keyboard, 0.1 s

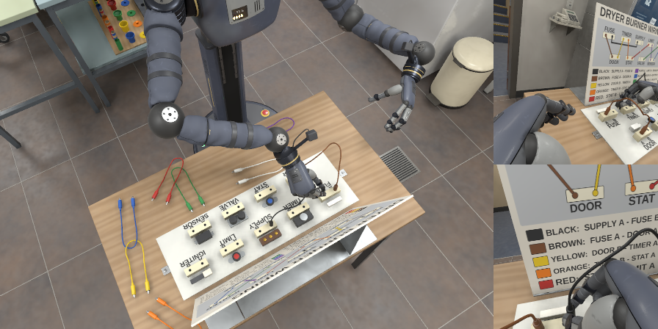R 185 1058 456, 63 77 3, 4 1 -100, 0, tips 15 36 125, 16 58 127, 7 45 63, -10 43 56, -22 42 51. L 380 992 690, -76 59 -27, -27 9 96, 96, tips 15 12 123, 21 -106 124, 4 -106 125, -13 -107 122, -28 -104 102. Camera 1131, -4 89 46, 100 4 0

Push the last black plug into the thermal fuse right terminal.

R> d2 f2 x1 thumb 0 -2 1 index 0 1 0
